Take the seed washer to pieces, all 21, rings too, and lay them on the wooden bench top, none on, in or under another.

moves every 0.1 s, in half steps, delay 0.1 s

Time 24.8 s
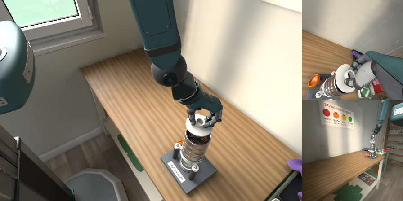C546 R539603333500600500600500502021t515526624i521562625m504561625e478470327

R492504589500480500500
R490504590500480500500
R486506588502482501500
R482508588502482501500
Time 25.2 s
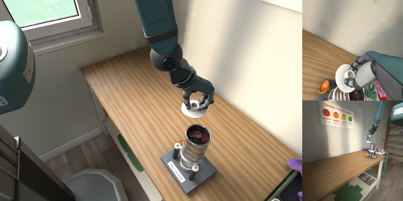C546 R537604351500600499599500516020t515526624i521562625m504561625e477470336

R477512588500480500500
R471516587500480500500
R466520584502482501500
R461524581502482501500
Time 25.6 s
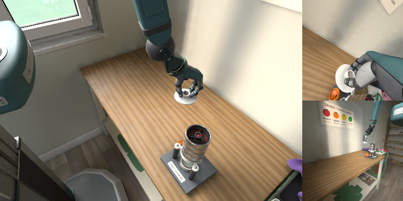C546 R533607368500600499596500530020t515526624i521562625m504561625e476471346

R459528580500482500500
R460528578500482500500
R461528577500482500500
R462528575500482500500
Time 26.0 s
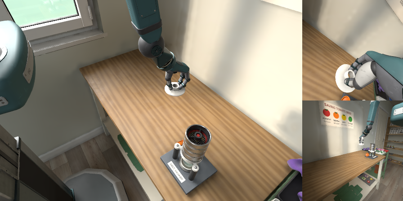C546 R525613384500600499591501542020t515526624i521562625m504561625e476475356

R462528575500482500500
R459528576501482498500
R458528577502482501500
R460526578502482501500
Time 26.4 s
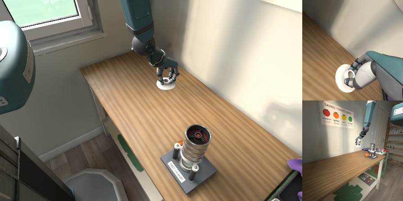C546 R516619401500600499584500555020t515526624i521562625m504561625e473482368

R460526578500482500500
R459526576500482500500
R458526577500482500500
R458526577502482501500
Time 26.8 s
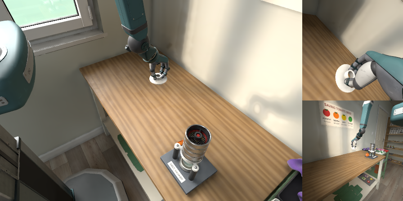C546 R509624414500600499577501564020t515526624i521562625m504561625e470486376

R460528578503484499500
R460530578503484499500
R459530576500484500500
R457530575500484500500
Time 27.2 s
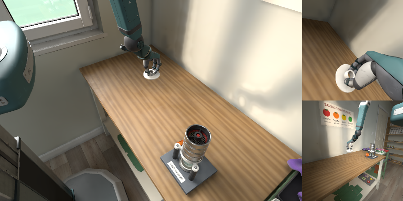C546 R502630430500600500568500573020t515526624i521562625m504561625e465493385

R454528573500484500500
R451524569500484500500
R445522563502484501500
R438522560503484499500
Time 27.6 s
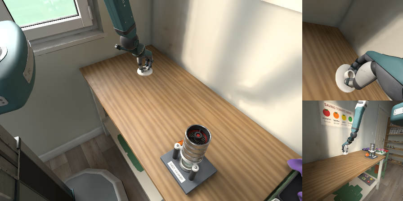C546 R492636445500600499559501580020t515526624i521562625m504561625e460501393

R430522553502484501500
R426520548500484500500
R424522543500484500500
R423522540500482500500
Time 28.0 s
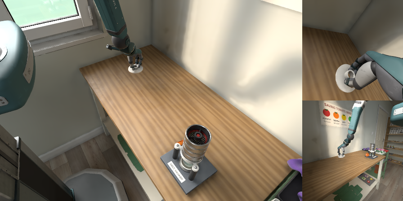C546 R478641455500600499550501587020t515526624i521562625m504561625e452506399

R422522539500484500500
R422522539502484501500
R423522540502484501500
R424522539500484500500
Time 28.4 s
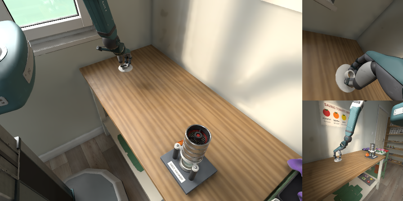C546 R461646465500600499538501593020t515526624i521562625m504561625e441512405

R422520539500484500500t500513497i500492497
R422520539502484501500
R422522539502484501500
R422522539500484500500
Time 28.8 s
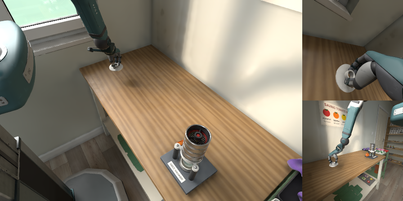C546 R446651473500600500527500596020t514526624i521562625m504561625e432518409

R423526538500484500500
R431530535502486501500
R452540522502492501500
R475546512502496501500
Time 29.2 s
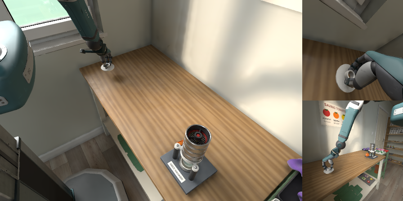C546 R433656480500600499518501598020t514526624i521562625m504561625e425524411

R491542504
R497530501
R500514500
hold
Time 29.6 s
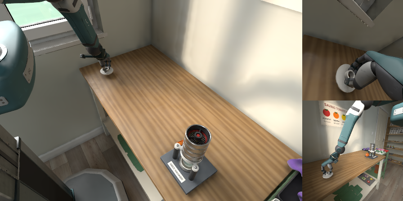C546 R431664481500600500517500599020t514526624i521562625m504561625e423533410

hold
hold
R500502500
R500506500
R500510500
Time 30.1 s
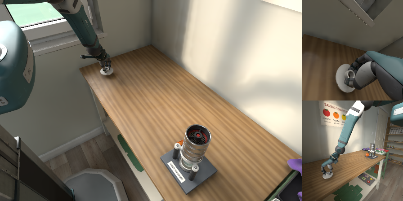C546 R431664481500600500517500599020t514526624i521562625m504561625e423534410

R500510500t502513497i499493498m501494498
R498508499
R498508499
R500508500
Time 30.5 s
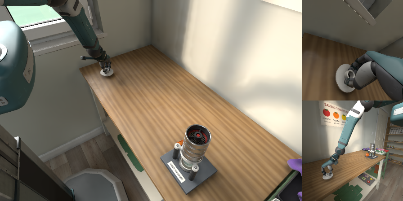C546 R431666481500600500517500599020t515526624i521562625m504561626e423536409

R501508498
R501508498
R500508500
R500508500
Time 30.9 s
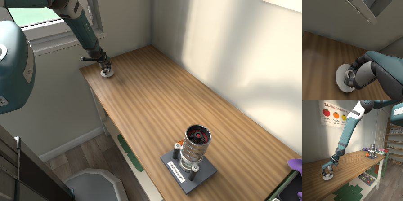C546 R431668481500600500517500599020t515526624i521562625m504561626e423538409

R500508500
R500508500
R500500500
hold
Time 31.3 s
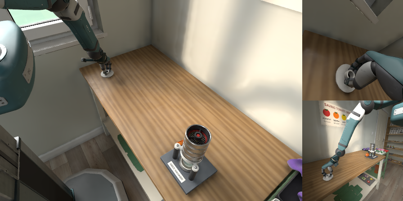C546 R431669481500600500517500599020t515526624i521562625m504561625e423540409

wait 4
Rt501512497i500494498
Rt500505499i500497499m500498499
Rt500499500i500501500m500501500
Rt500497500i500503500m500503500
Rt500496500i500504500m500505500
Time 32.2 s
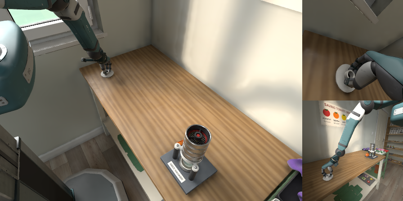C546 R431669481500600500517500599022t515525624i521563625m504561626e423540409

Rt500488500i500514500m500517500
Rt500485499i500514500m500520499
Rt500486499
Rt500498500
